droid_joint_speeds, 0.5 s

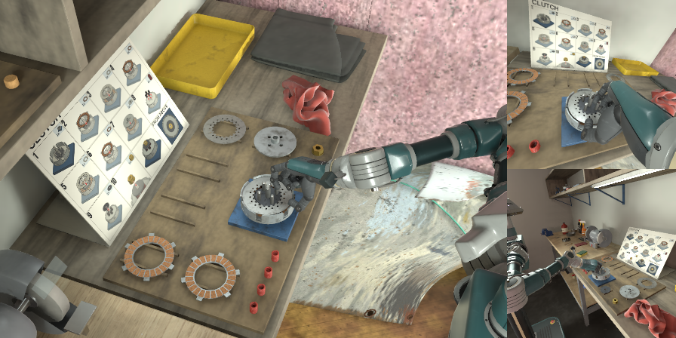R joints 113 96 -119 134 -143 52 -87, 481 -309 88, 39 28 -88, 84 -49 21, 20, tips 17 23 107, 17 72 108, 6 44 74, -10 40 66, -21 39 60. Torso joints 626. Base. Camera 245 504 1084, 24 -64 -73, -94 -35 0

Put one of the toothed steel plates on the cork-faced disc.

[0.14, -0.31, 0.27, -0.12, 0.62, 0.61, -0.40, 0.80, 0.000, 0.000, 0.000, 0.000, 0.000, 0.000, 0.000, 0.000, 0.000, 0.000, 0.000, 0.000, 0.000, 0.000, 0.000, 0.000, 0.000, 0.000, 0.000]
